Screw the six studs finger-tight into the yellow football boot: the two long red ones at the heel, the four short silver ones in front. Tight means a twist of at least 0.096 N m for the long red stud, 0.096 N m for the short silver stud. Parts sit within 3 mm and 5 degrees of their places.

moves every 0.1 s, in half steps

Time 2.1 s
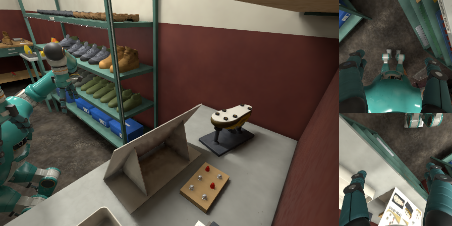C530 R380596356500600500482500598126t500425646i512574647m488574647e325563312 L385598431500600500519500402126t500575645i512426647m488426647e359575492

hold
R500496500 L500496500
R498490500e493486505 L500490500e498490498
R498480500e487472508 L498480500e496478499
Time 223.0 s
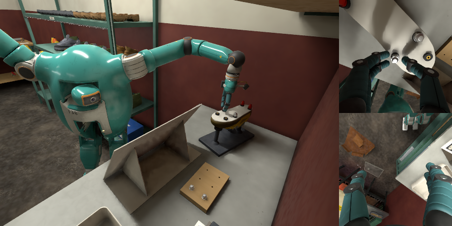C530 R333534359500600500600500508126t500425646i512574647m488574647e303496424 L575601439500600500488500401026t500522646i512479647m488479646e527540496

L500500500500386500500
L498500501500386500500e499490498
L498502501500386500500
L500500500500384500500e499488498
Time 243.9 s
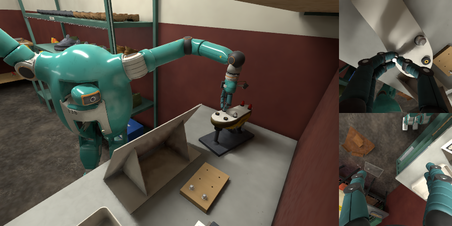C530 R333534359500600500600500508126t500425646i512574647m488574647e303495425 L575601439500600500487500401002t500511644i512491645m488493645e527539497

L500500503500558500500t500481490i500514494
L501500504500556500500
L501500504500554500500
L503500503500554500500e501510502
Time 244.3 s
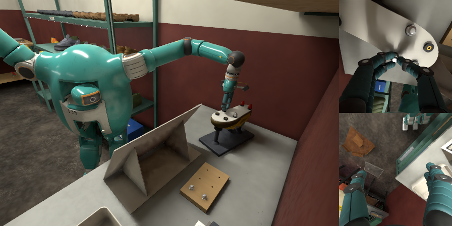C530 R333534359500600500600500508126t500425646i512574647m488574647e303495424 L575601439500600500451500413002t500511644i512491645m488493645e527540497

L503500503500556500500t500482491i500513494m500509496
L503500503500556500500
L503500503500556500500
L504500502500554500500e501508502
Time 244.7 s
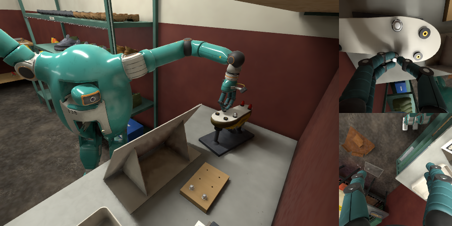C530 R333534359500600500600500508126t500425646i512574647m488574647e303496424 L574601439500600500416500445002t500511644i512491645m488493645e527541497

L503500500500554500500m500508496
L503500500500556500500m500508497
L503500500499556498500e500506500
L504500499499548498500
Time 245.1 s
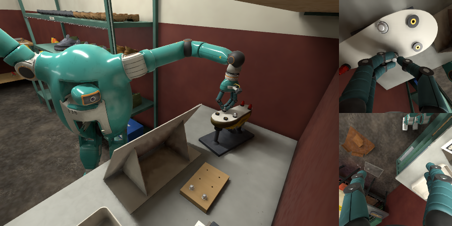C530 R333534359500600500600500508126t500425646i512574647m488574647e303495424 L574601440500600500401500483002t500511644i512490645m488493645e527543497

L504500499500534500500
L504502499500524500500
L502502499500498500500t500485493i500512495m500505498
Lt500489495i500509496m500501499
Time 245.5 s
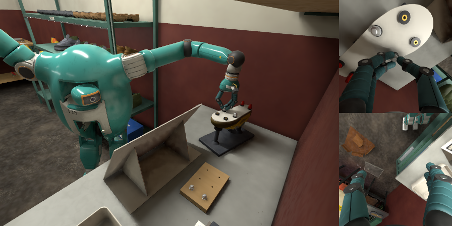C530 R333534359500600500600500508126t500425646i512574647m488574647e303496424 L574601440499600500400499497002t500511644i512490645m488493645e527543497

Lt500493497i500506498m500499500
Lt500497499i500503499m500496501
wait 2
Lt500495498i500505498m500498501
Lt500494498i500506498m500499501
L502502499500506500500t500493497m500500501
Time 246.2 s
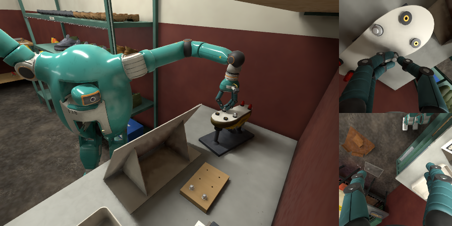C530 R333534359500600500600500508126t500425646i512574647m488574647e303496424 L574601440499600500400499496004t500512645i512489646m488492645e527543497

L500500500500514500500t500492497i500507497m500501500
L500502500500524500500t500491497i500508497
L503502500500532500500
L502502499500536500500e501510502
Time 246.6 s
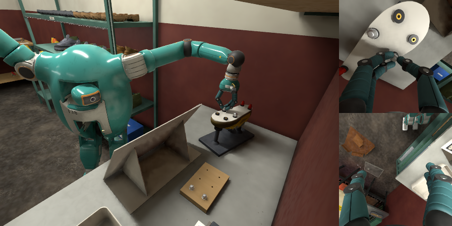C530 R333534359500600500600500508126t500425646i512574647m488574647e303496424 L574600440499600501401499515004t500511645i512488646m488493645e527542497

L502502499498538501500
L502504499498538501500t500496498i500507497m500496501
L503504497500538500500
L503504497500538500500
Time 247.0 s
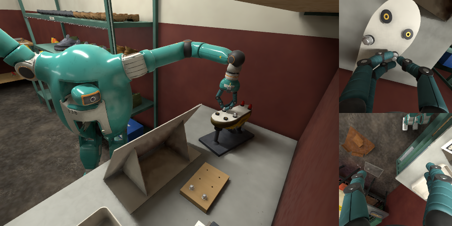C530 R333534359500600500600500508126t500425646i512574647m488574647e303496424 L575600440499600501409499542003t500511644i512487646m488495644e528544497

L500504497498536501500i500509497m500494503
L499504496497524500500
L499504496499510498500e500508500
hold
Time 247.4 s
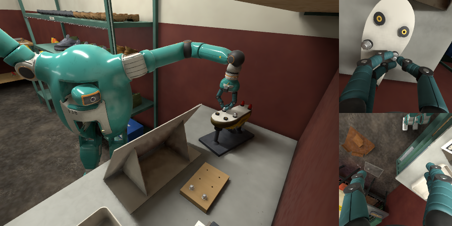C530 R333534359500600500600500508126t500425646i512574647m488574647e303496424 L575600440500600500416500555002t500511644i512487646m488496644e527544497

hold
L502500499500500500500
hold
hold
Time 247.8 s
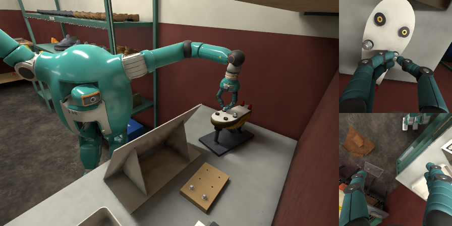C530 R333534359500600500600500508126t500425646i512574647m488574647e303496424 L575600440500600500416500555004t500511644i512490646m488490646e527544497

Li500503499m500502499
hold
L500500500
hold
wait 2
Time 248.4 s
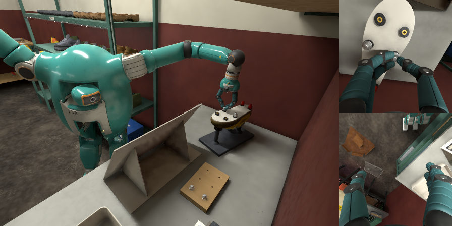C530 R333534359500600500600500508126t500425646i512574647m488574647e303496424 L575600440500600500416500555002t500511644i512490646m488492645e527544497

L499504498500496500500t500497499i500502499
L497508497498488501500t500499500i500501500
L499506498498468501500t500501500i500499500m500499500
L500506497501444502500t500502500i500498500m500498500
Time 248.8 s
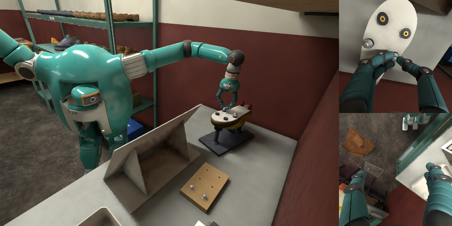C530 R333534359500600500600500508126t500425646i512574647m488574647e303496424 L575600440500600500413500549003t500511644i512490645m488492645e527544497

L502506499501418502500t500504500i500496500m500497500e500496497
L501506502500396500500t500505500i500494501m500496500
L500504500500390500500t500510501i500490501m500490501e497494503
L500502500499392498500t500510501m500488501
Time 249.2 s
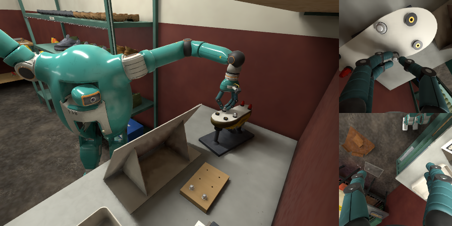C530 R333534359500600500600500508126t500425646i512574647m488574647e303496424 L575601440499600500403499475014t500517644i512485646m488487646e527542497

L500502497499418498500t500507501m500492501
L500504497500452500500t500502500e502500496
L502504496500478500500
Lt500499500
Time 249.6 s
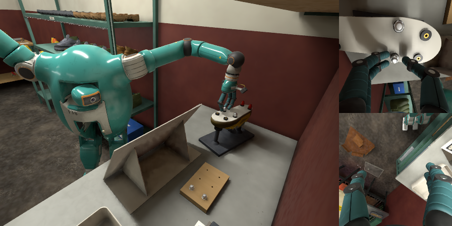C530 R333534359500600500600500508126t500425646i512574647m488574647e303496424 L575602439500600499423500437027t500523645i512479646m488479647e527541497

hold
L500500500500500500500
L500500500t500497500i500503500m500504500
L501500502t500489500i500511500m500511500
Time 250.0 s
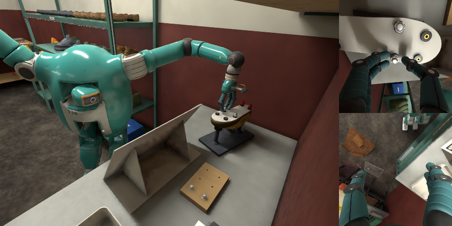C530 R333534359500600500600500508126t500425646i512574647m488574647e303496424 L575602439500600499423500436024t500521645i512480646m488480647e527541497

Lt500495499i500503500m500504499
Lt500498500i500501500m500502500
L500500500500502500500t500501500i500505500m500505500
L500500500500512500500t500491497i500507498m500507498
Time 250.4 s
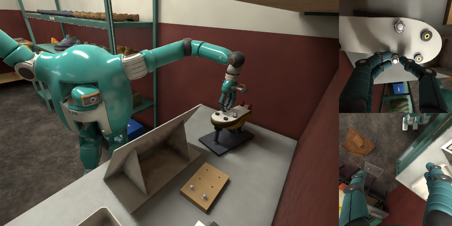C530 R333534359500600500600500508126t500425646i512574647m488574647e303496424 L575602439500600499422500438014t500517645i512486646m488486647e527541497

L500500500500524500500t500482493i500514495m500514495
L500500500500534500500t500477489i500515493m500516493
L501500502500540500500m500515492
L501502502500544500500t500479489m500517492e503508500
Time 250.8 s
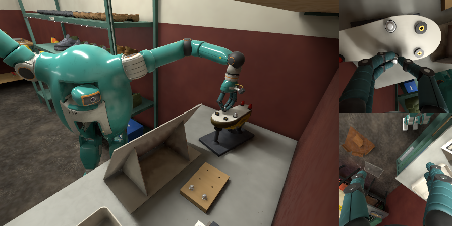C530 R333534359500600500600500508126t500425646i512574647m488574647e303496424 L575602439500600500408500461006t500513644i512491645m488489646e527541497

L501502502500546500500i500512495
L503500500500546500500
L503500500500542500500m500515493
L502502499498532501500
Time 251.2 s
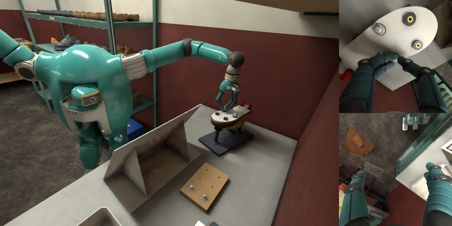C530 R333534359500600500600500508126t500425646i512574647m488574647e303496424 L575602440500600500400500492005t500513644i512490645m488491645e527542497

L502500499500496500500
L502500499i500515494m500513494
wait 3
L502498499t500482492i500512495m500512495
L502492499t500492497i500505498m500505498
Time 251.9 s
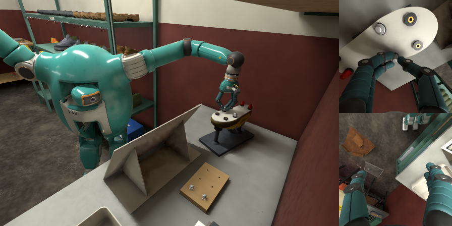C530 R333534359500600500600500508126t500425646i512574647m488574647e303496424 L575602440500600501401500488005t500512644i512490645m488491646e527541497

L502478499t500501500i500499500m500499500
L502462496t500502500i500498500m500498500
L500450484500498500500t500504500i500495500m500496500e508496488
L500450466500496500500t500509501i500490501m500490501
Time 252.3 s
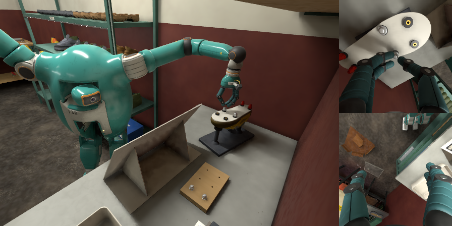C530 R333534359500600500600500508126t500425646i512574647m488574647e303496424 L575594438500600500401500487008t500514644i512489645m488489646e528540496

L499464436500496500500i500491501m500490501
L496480410501496502500i500493501
L493490397500496500500t500503500
L487498397500494500500m500498500e530494426
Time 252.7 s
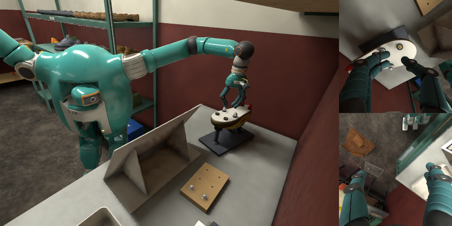C530 R333534359500600500600500508126t500425646i512574647m488574647e303496424 L574589423500600500401500484023t500521645i512480646m488480647e534537483

L481500402e524498428
L474500402498496501500i500499500
L466500403498494501500
L461500405499494498500
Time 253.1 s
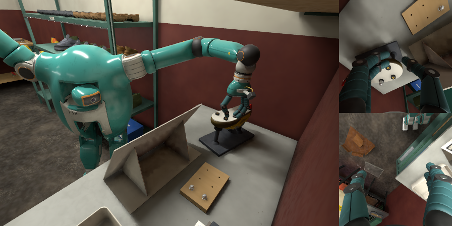C530 R333534359500600500600500508126t500425646i512574647m488574647e303496424 L568589398499600500402499480026t500522645i512479646m488479647e538536466

L453500406499496498500
L447500408500496500500
L440506412500496500500
L437516417500496500500
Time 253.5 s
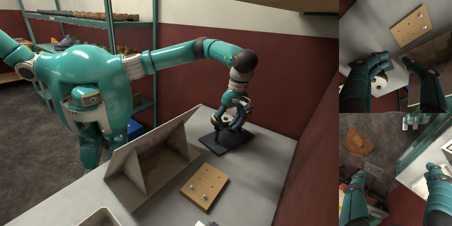C530 R333534359500600500600500508126t500425646i512574647m488574647e303496424 L558589380500600501403500477026t500522645i512479646m488479647e539534450

L434530427498496501500
L435542434497496500500
L437556443499494498500e492502450
L437570449500494500500e491504448
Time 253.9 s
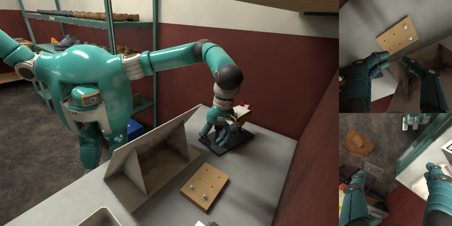C530 R333534359500600500600500508126t500425646i512574647m488574647e303496424 L544597364500600500404500474026t500522645i512479646m488479647e538535437

L442578455498496501500e492510450
L449584464498496501500
L463580474498496501500
L475574482500496500500
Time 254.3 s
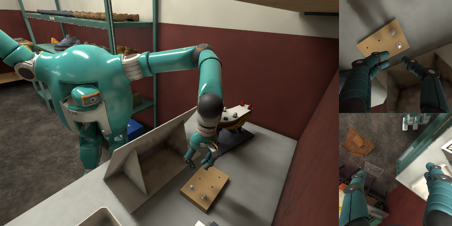C530 R333534359500600500600500508126t500425646i512574647m488574647e303496424 L531616354500600500405500470026t500522645i512479646m488479647e537538427

L484566493500496500500
L490554498497496500500
L496538498497496500500
L499526498
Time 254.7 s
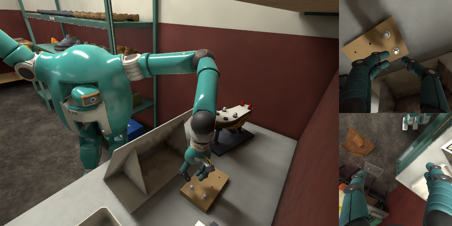C530 R333534359500600500600500508126t500425646i512574647m488574647e303496424 L528629353500600499406500467026t500522645i512479646m488479647e536542422

L500514500500498500500
hold
hold
L500508500
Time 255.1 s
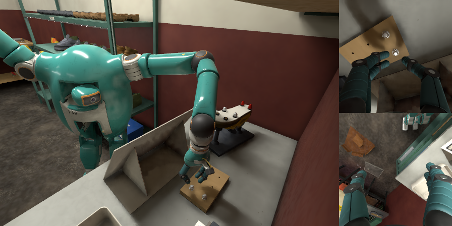C530 R333534359500600500600500508126t500425646i512574647m488574647e303496424 L528630353500600499406500466026t500522645i512479646m488479647e536543422

L498520501
L497530500
L496536498
L499532498
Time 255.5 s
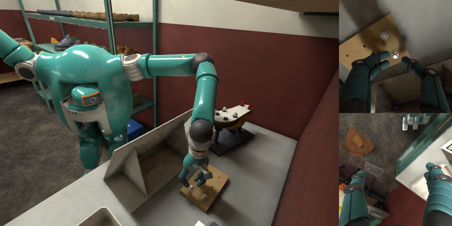C530 R333534359500600500600500508126t500425646i512574647m488574647e303496424 L528636353500600499406500466026t500522645i512479646m488479647e536545420

L500526503
L498518501
L498512501
hold
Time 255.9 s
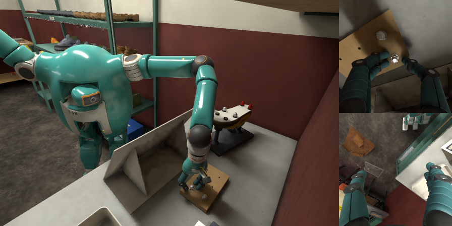C530 R333534359500600500600500508126t500425646i512574647m488574647e303496424 L527641353500600499406500466026t500522645i512479646m488479647e535547419

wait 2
Lt500496500i500504500m500505500
hold
Li500504500m500505500
Lt500496500i500504500m500505500
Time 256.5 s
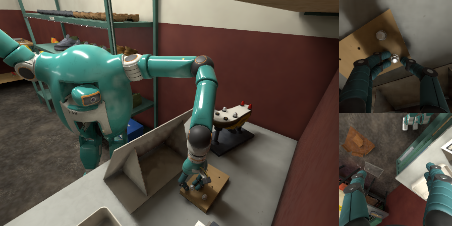C530 R333534359500600500600500508126t500425646i512574647m488574647e303496424 L527641353500600499406500466020t500519645i512482646m488483647e536547419

Li500504500m500505500
Lt500496500i500504500m500505500
Lt500496501i500504500m500505500
Li500504500m500505500
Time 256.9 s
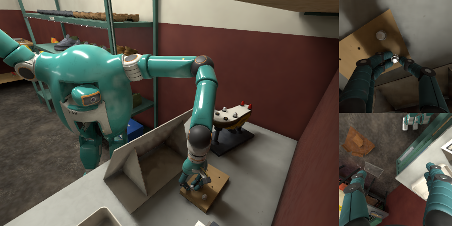C530 R333534359500600500600500508126t500425646i512574647m488574647e303496424 L527641353500600499406500466011t500515645i512487646m488488647e536547419

Lt500502500i500504500m500500499
Li500502500m500500499
Lt500495498i500502499m500504498
Lt500490497i500502498m500506498
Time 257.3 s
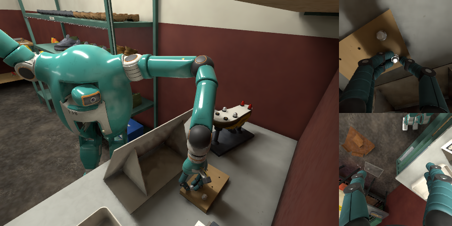C530 R333534359500600500600500508126t500425646i512574647m488574647e303496424 L528641353500600499406500466011t500516645i512489647m488488646e536547419

Li500503498m500507498
L500498500t500493498i500505498
L500494500
L498484501500498500500
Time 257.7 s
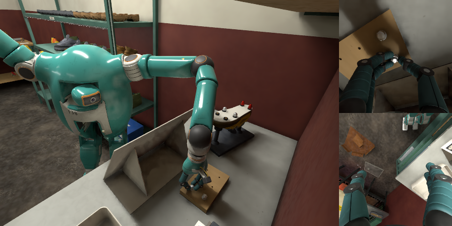C530 R333534359500600500600500508126t500425646i512574647m488574647e303496424 L527640353500600499406500466008t500514645i512488646m488489647e536547419

L500476503
L501464502500482500500e499480508
L503454500500452500500e499474511
L506442501500432500500
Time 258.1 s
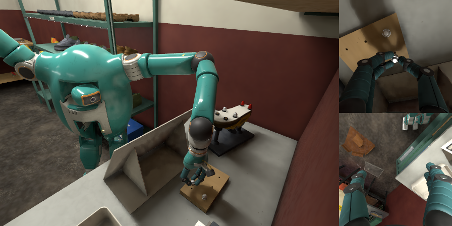C530 R333534359500600500600500508126t500425646i512574647m488574647e303496425 L528632353500600499414499450008t500514646i512488646m488489647e536543422

L511438507503426500500
L513430510500424500500t500492497m500507497
L515432511500424500500t500491497i500506498m500508497
L519432513500426500500
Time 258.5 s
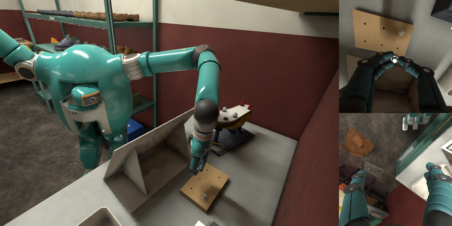C530 R333534359500600500600500508126t500425646i512574647m488574647e303496424 L530618355500600499455499411008t500514646i512488646m488489646e537538427

L523434515500426500500
L527438517501424502500
L532440517501424502500
L536442522502426499500
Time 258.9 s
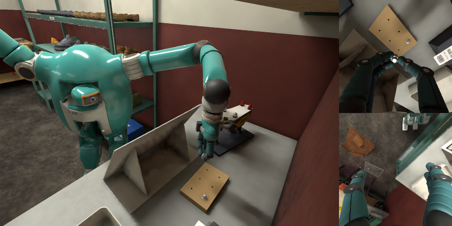C530 R333534359500600500600500508126t500425646i512574647m488574647e303496424 L536603359500600499512499401008t500513646i512488646m488489647e538535434

L539446528502426499500
L541450534500424500500
L545450535500424500500
L548456539500426500500
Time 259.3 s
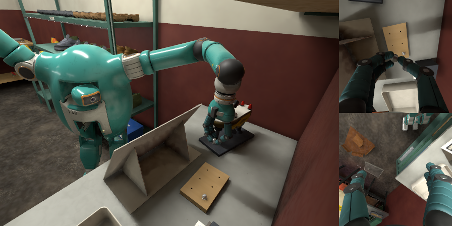C530 R333534359500600500600500508126t500425646i512574647m488574647e303496424 L544593365500600499558499419008t500513646i512488646m488489647e539534441

L549468543500426500500
L546478550502426499500
L544484557503424500500
L541490559500424500500
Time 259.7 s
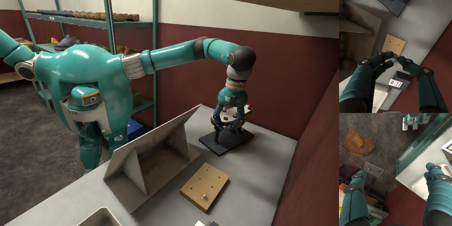C530 R333534359500600500600500508126t500425646i512574647m488574647e303496424 L556586377501600500596500471008t500513646i512488646m488489647e539534450

L539496559500426500500
L537502560500426500500e501510546
L534504563500426500500e500514550
L532502567500426500500e497514552
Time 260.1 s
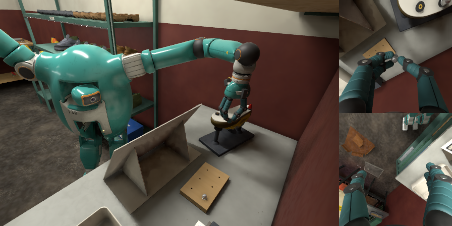C530 R333534359500600500600500508126t500425646i512574647m488574647e303496424 L564586391500600500596500528008t500513646i512488646m488489647e539536461

L530502571503426500500
L528500568503426500500
L524498566500424500500
L520500564500426500500e490510550
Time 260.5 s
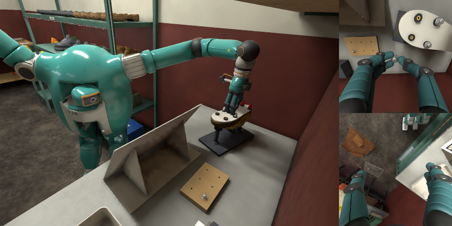C530 R333534359500600500600500508126t500425646i512574647m488574647e303496424 L571586406500600501565500576007t500513646i512488646m488489647e538537472

L516502557500426500500e490512542
L513504547500426500500e490506535
L510510541502424499500e489504530
L507510530502434499500
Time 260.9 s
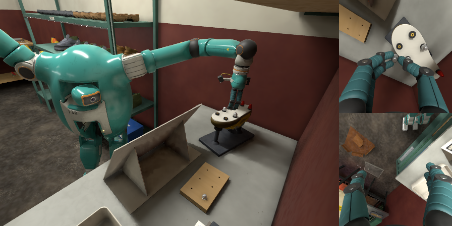C530 R333534359500600500600500508126t500425646i512574647m488574647e303496424 L574587417500600500513500599007t500513646i512488646m488489647e535539480

L504510520500452500500
L500508510500470500500
L500506503
hold
